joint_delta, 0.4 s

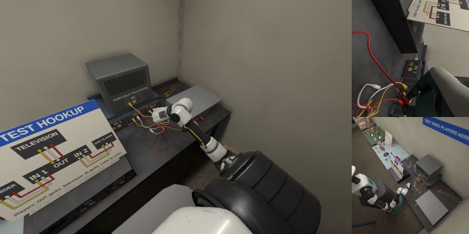R joints 7 31 123 50 -71 -69, 497 -268 151, 64 -17 -75, 26 97 0, 0, tips 15 36 125, 16 58 126, 7 44 66, -10 42 58, -21 41 53. Torso joints 366. Base. Head -38 45. Camera 66 -55 668, 53 -43 -73, -62 -79 1

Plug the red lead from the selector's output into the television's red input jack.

R659460350593406358500t501511496i502488496m500501498r499501499l500501500 B500500500
